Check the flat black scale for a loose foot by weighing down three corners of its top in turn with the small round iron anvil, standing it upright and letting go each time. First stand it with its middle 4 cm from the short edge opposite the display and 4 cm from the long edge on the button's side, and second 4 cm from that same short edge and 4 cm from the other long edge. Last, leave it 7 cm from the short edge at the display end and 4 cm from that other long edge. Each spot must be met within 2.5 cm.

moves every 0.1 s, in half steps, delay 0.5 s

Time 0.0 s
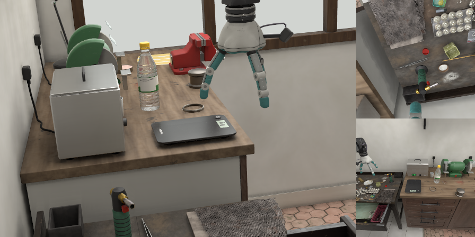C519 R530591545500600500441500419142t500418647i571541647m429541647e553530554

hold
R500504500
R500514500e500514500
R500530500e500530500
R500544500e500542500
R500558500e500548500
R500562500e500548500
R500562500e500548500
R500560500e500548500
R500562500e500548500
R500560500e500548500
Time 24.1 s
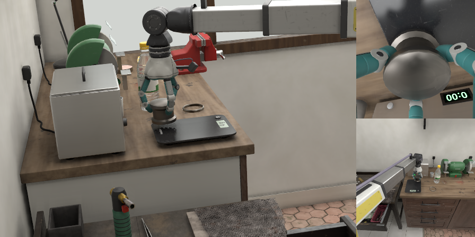C519 R482631648499600498442498419052t500467645i529517646m469519646e508569643

R507496471
R512496443502500499500
R516498415
R516498406502500499500
R516498418502500499500
R513498445
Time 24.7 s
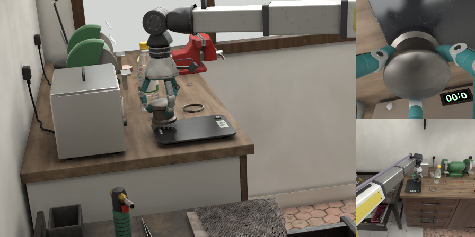C519 R483631646499600498441498419052t500467645i529517646m469519646e508569641

R507498475
R503498494
hold
hold
Re498510501
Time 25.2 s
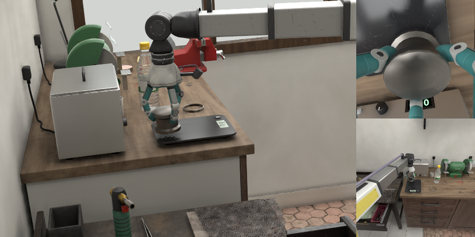C519 R486631627500600500441500419052t500468645i529517646m469519646e511569623

R500506500e498518501
R500516500e498528501
R502524499e498534501
R503518501e500530500
Re500518500
Re499510498
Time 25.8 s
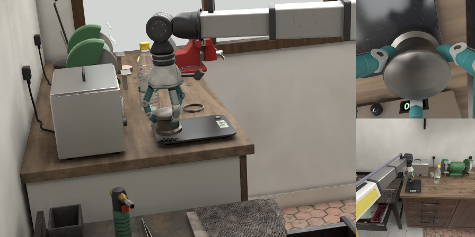C519 R486631626500600500441500419052t500468645i529517646m469519646e511570623

Re498508497
Re495508496
Re495508496
Re495508496
Re495508496
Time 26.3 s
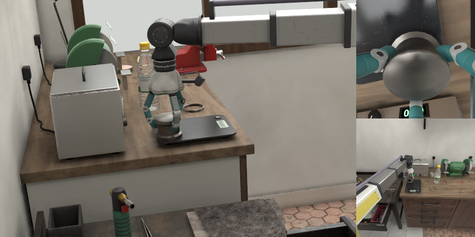C519 R486635626499600499441499419052t500467645i529517646m469519646e511573623

R500490500500500500500
Re500500500
Re499504498
Re499510498
Re499510498
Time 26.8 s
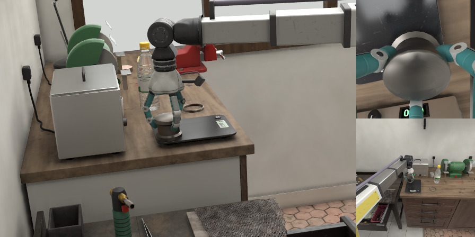C519 R486635626499600499441499419052t500468645i529517646m469519646e511573623

Re500510500
R502506499t500515495i480489492m521487492e500510500
Rt500501500i499500500m501500500
R502504499t500499500i501500500m499500500
hold
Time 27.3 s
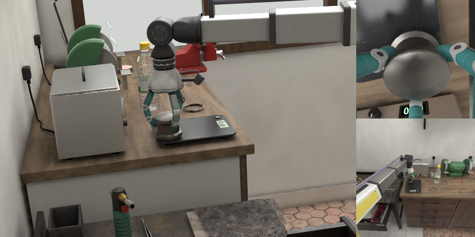C519 R486634626499600499441499419052t500468645i529517646m469519646e511572623

Rt500501499i500500499m501500500
Rt500501499i500501500m500501500
Rt500497500i504503500m497502500
Rt500491500i509506500m493504499
Rt500485501i511506501m490505500
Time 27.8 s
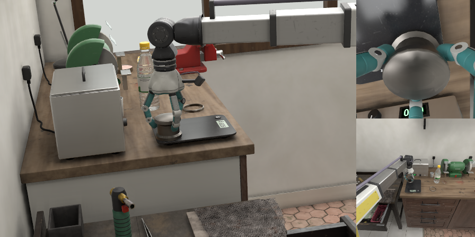C519 R486635626499600499441498419057t500464646i531518646m466520647e511573623

Rt500485501i511506501m490505500
Ri509505500m492504500
Ri505503500
Rm498501500
hold
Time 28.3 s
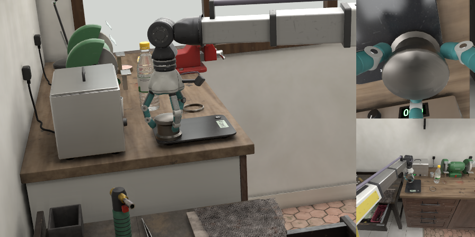C519 R486635626499600499441499419073t500456646i538522646m461523646e511573623

hold
hold
Rt500504500i497498500m503498500
Rt500507500i494497500m506496500
Rt500510500i491495500m509495500
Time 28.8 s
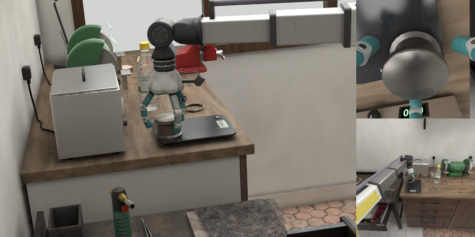C519 R486635626499600499441499419092t500446647i547527647m453527647e511573623

Rt500511500i490494500m510494500
Rt500511500i490494500m510494500
Rt500511500i490494500m510494500
Rt500511500i490494500m510494500
Rt500506498i491495497m509495497
Rt500518493i478487489m525486489
Rt500529487i465480479m538478478
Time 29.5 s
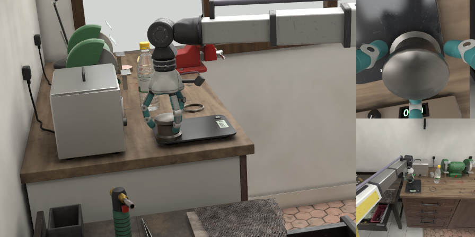C519 R486635626499600499441499419066t500460647i536521647m464521647e511573623

Rt500531486i463479477m539477476
hold
Rt500529487
Rt500528487
hold
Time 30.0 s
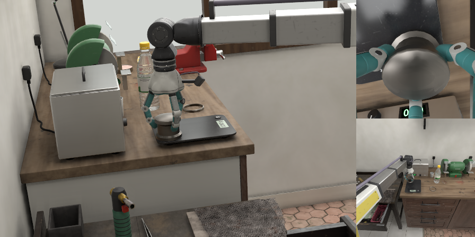C519 R486635626499600499441498419053t500466646i529516646m469519646e511573623

hold
R503492501e499494498
R503482501e499484498
R503478501e499480498
R502484499
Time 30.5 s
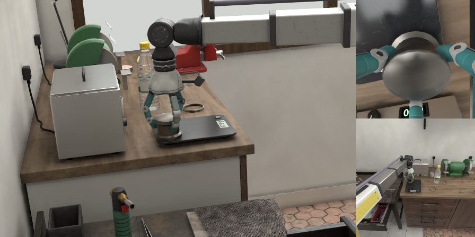C519 R486635626499600499441498419052t500467645i529517646m469519646e512573623

R500486500i463480477m539476476
Re500500500
Re500504500
Re502510499
Re502510499
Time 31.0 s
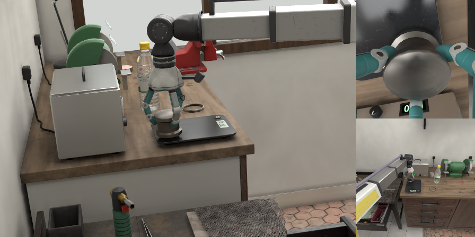C519 R486632626499600499441499419052t500468645i529517646m469519646e511570623

Re502508499
Re502508499
R512498500i464479477m538477477
R530498504
R552498507
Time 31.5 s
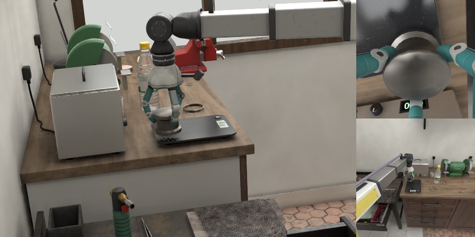C519 R486631626499600499441499419052t500468645i529517646m469519646e511569623

R575498511
R587498513502500499500
R593498514
R583498513
R565498509
R541498507
R517498502
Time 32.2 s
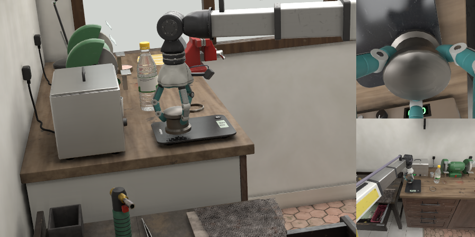C519 R497631628499600499441499419052t500468645i529517646m469519646e525569624

R504498500
hold
hold
R502500499e498510501
R502508499e498518501
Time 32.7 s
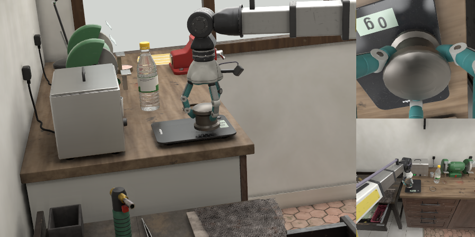C519 R513631630500600500441500419052t500468645i529517646m469519646e538569626

R502518499e498528501
R503522501e498534501
R501516502e498528501
Re498516501
R500500500e497510499
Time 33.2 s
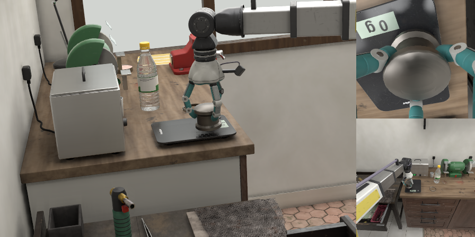C519 R513632630500600500441500419052t500468645i529517646m469519646e538570626

Re498508497
Re495508496
Re495508496
Re495508496
Re495508496
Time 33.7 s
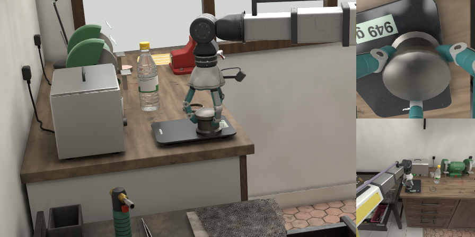C519 R513635630499600499441499419052t500467645i529517646m469519646e538573626

R500490500500500500500
Re500500500
Re499504498
Re499510498
Re500510500
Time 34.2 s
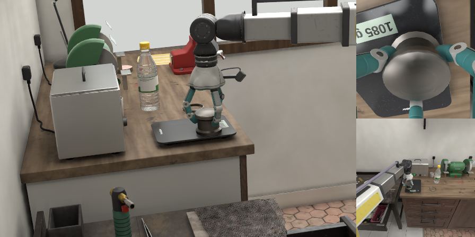C519 R513635630499600499441499419052t500467645i529517646m469519646e538573626

R502508499t500526489i466481481m535479481e500510500
Rt500512496i484491494m517489494
Rt500499500i500500501m500500501
Ri501500500m500501500
Rm500501500
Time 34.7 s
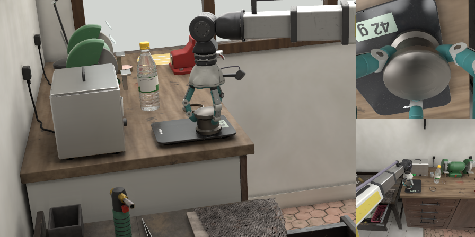C519 R513634630499600499441499419052t500468645i529517646m469519646e538572626

Rt500501499i500500499m500500499
R500500500t500500499i501501500m499501500
Rt500495500i505504500m496502500
Rt500489501i510506500m492504500
Rt500485501i511506500m490505500
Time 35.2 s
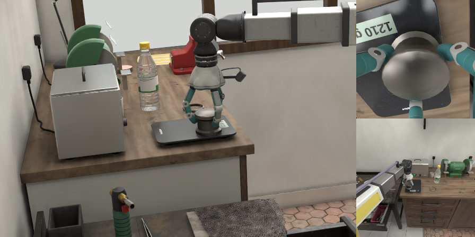C519 R513635630499600499441498419057t500464645i531518646m467520647e539573626

Rt500487501i511506500m490505500
Rt500489500i510506500m490505500
Rt500490500i510506500m490506500
Rt500492500i508505500
hold
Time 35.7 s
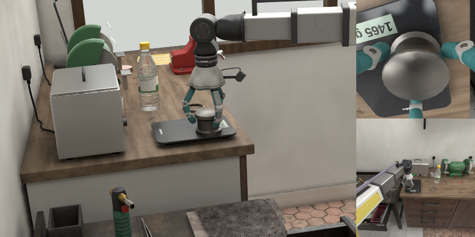C519 R513635630499600499441499419076t500454646i539523646m460524647e538573626

Rm498501500
hold
hold
hold
hold
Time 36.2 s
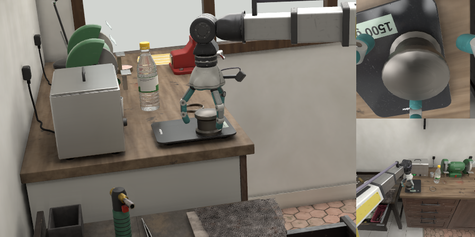C519 R513635630499600499441499419105t500439646i553530646m447531647e538573626

R500498500
R500490500e500490500
R500476500e500476500
R500458500e500462500
R500446500e500454500
R500438500e500452500
R500440500e500452500
R500440500e500452500
R501440502e500452500
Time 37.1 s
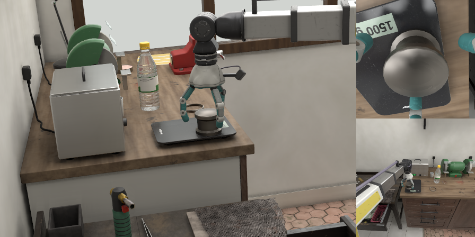C519 R513632630499600499441499419106t500439646i553531646m447531647e538569626

R501440502e500452500
R500440500e500452500
R500442500e500452500
R500450500e500452500
R500464500e500464500
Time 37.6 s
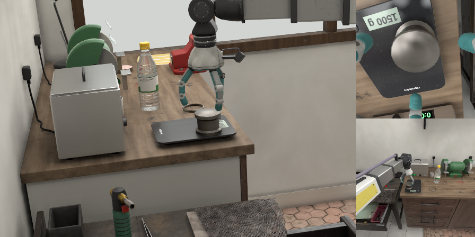C519 R513619630499600499441499419106t500439646i553531646m447531647e538557626

hold
R500500500
hold
hold
hold
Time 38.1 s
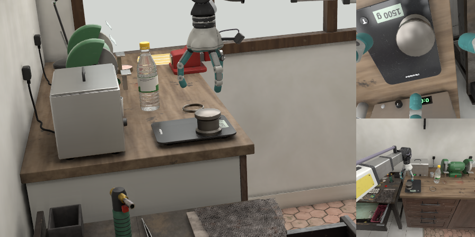C519 R513607630499600499441499419106t500439646i553531646m447531647e538545626

hold
hold
hold
hold
hold
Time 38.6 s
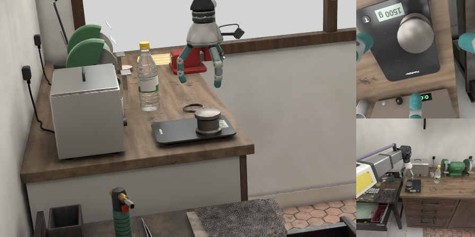C519 R513606630499600499441499419106t500439646i553531646m447531647e538545626

hold
hold
hold
hold
hold
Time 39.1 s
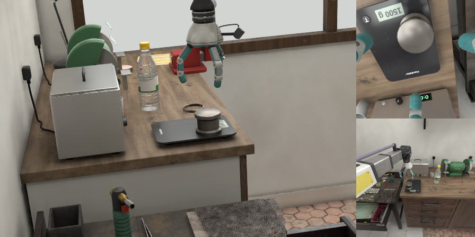C519 R513606630499600499441499419106t500439646i553531646m447531647e538545626

done
